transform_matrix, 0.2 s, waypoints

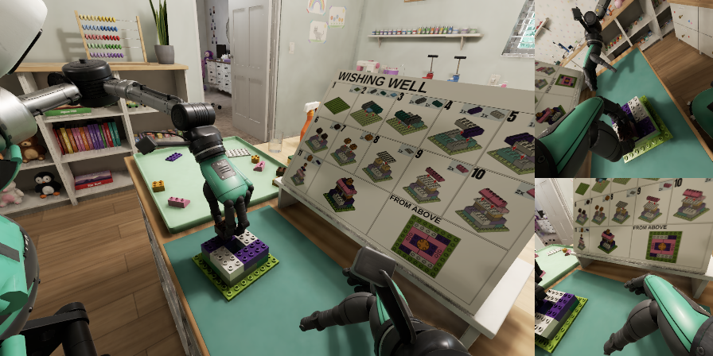R 463 -292 64, 0 70 -72, 100 0 0, 96, tips 15 -12 123, 21 106 124, 4 106 125, -13 107 122, -28 104 102. L 432 -63 75, 1 3 -100, -1 100 2, 26, tips 15 -25 124, 24 -66 126, 6 -66 125, -11 -43 56, -22 -42 51. Camera 222 -382 393, 63 62 -48, 72 -70 4
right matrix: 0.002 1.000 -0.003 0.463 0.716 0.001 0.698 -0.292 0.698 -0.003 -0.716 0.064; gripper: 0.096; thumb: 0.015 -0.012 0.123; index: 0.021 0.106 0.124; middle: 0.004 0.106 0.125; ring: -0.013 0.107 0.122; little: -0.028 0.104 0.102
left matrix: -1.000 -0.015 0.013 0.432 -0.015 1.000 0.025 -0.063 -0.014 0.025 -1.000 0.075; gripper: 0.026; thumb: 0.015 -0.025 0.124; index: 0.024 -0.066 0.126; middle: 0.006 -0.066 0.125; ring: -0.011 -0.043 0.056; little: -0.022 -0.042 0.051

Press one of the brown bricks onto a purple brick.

right matrix: 0.002 1.000 -0.003 0.462 0.716 0.001 0.698 -0.292 0.698 -0.004 -0.716 0.064
left matrix: -0.999 -0.040 0.032 0.431 -0.039 0.999 0.037 -0.062 -0.033 0.036 -0.999 0.072; gripper: 0.011; thumb: 0.018 -0.051 0.115; index: 0.022 -0.051 0.121; middle: 0.005 -0.054 0.120; ring: -0.010 -0.043 0.056; little: -0.021 -0.042 0.051
